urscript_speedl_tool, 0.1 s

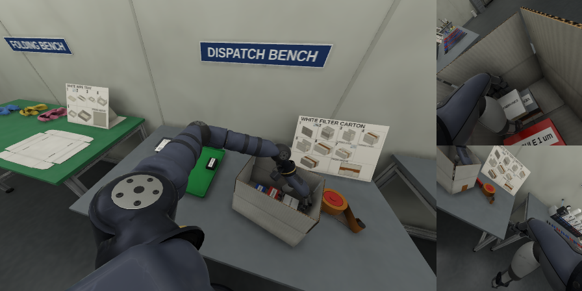R 489 286 -213, 0 100 0, 39 0 92, 96, tips 15 -12 123, 21 105 124, 4 106 125, -12 106 121, -28 104 102. L 295 556 311, -6 99 -9, -82 0 58, 62, tips 15 -7 124, 21 -84 125, 4 -85 126, -12 -85 122, -27 -86 109. Base. Head 53 39. Camera 1414, 0 63 77, 100 0 0

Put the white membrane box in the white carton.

speedl(in_tool([0.000, 0.000, 0.000, 0.00, 0.00, 0.00]), a=5) # right
rq_move(0) # right
set_thumb([0.000, 0.000, 0.000]) # right
set_index([0.000, 0.000, 0.000]) # right
set_middle([0.000, 0.000, 0.000]) # right
set_ring([0.000, 0.000, 0.000]) # right
set_little([0.000, 0.000, 0.000]) # right
speedl(in_tool([0.027, 0.007, -0.199, 0.00, 0.00, 0.00]), a=5) # left
rq_move(88) # left
set_thumb([0.000, 0.000, 0.000]) # left
set_index([0.000, 0.000, 0.000]) # left
set_middle([0.000, -0.011, -0.009]) # left
set_ring([0.000, 0.000, 0.000]) # left
set_little([0.000, 0.000, 0.000]) # left
set_base([0.000, 0.000, 0.00])
set_head([0.00, 0.00])
